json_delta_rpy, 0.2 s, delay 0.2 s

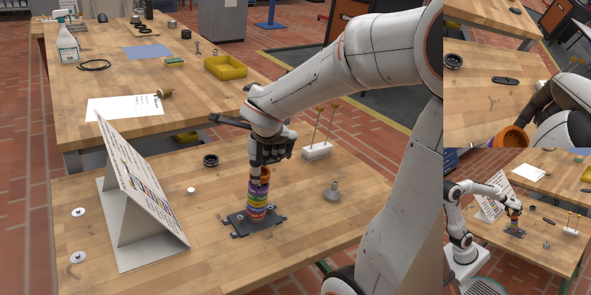R 527 -61 188, 1 0 -100, 77 -64 1, 33, tips 22 29 176, 21 103 178, 9 64 89, -14 61 79, -31 60 72. Base. Camera -100 295 725, 78 -30 -55, -34 -94 3

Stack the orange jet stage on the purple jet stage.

{"arm": {"grip": 0.13}}
